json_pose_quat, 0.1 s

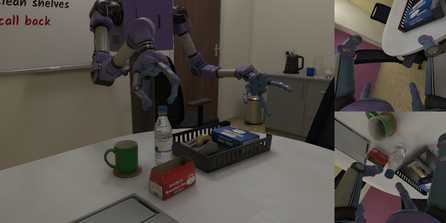R 720 -398 235, 47 -8 -88, 18 98 0, 58, tips 0 -40 178, 145 0 158, 0 37 178, -145 0 159. L 708 276 153, 81 -51 -29, -57 -78 -24, 195, tips 0 110 179, 110 0 179, 0 -110 179, -110 0 179. Camera 1499 -977 456, -76 60 -26, 62 78 -2
{"right": {"position": [0.720, -0.398, 0.235], "rotation": [0.246, 0.088, 0.965, -0.020], "gripper": 0.058, "thumb": [0.000, -0.040, 0.178], "index": [0.145, 0.000, 0.158], "middle": [0.000, 0.037, 0.178], "ring": [-0.145, 0.000, 0.159]}, "left": {"position": [0.708, 0.276, 0.153], "rotation": [0.089, 0.738, -0.318, 0.589], "gripper": 0.195, "thumb": [0.000, 0.110, 0.179], "index": [0.110, 0.000, 0.179], "middle": [0.000, -0.110, 0.179], "ring": [-0.110, 0.000, 0.179]}}

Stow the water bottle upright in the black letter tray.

{"right": {"position": [0.728, -0.399, 0.214], "rotation": [0.248, 0.088, 0.964, -0.021], "gripper": 0.060, "thumb": [0.000, -0.040, 0.179], "index": [0.146, 0.000, 0.157], "middle": [0.000, 0.040, 0.178], "ring": [-0.146, 0.000, 0.157]}}
